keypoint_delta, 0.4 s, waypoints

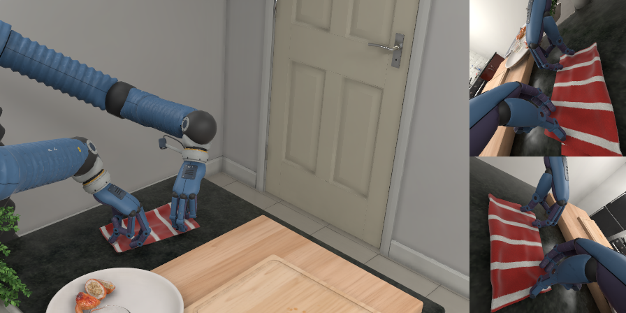R -239 846 1263, -4 100 1, 98 4 -19, 38, tips 14 15 144, 24 67 142, 7 68 142, -9 31 70. L -100 846 1357, 1 100 5, 20 -5 98, 37, tips 15 -16 144, 24 -68 142, 6 -68 142, -8 -32 70. Camera 1777, 1 44 90, 100 -3 0

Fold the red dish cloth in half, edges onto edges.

R500502499508500499491500502t501505500i500496500m500495500r500500500 L500502500498500491502499510t500495500i500505500m500505500r500501500
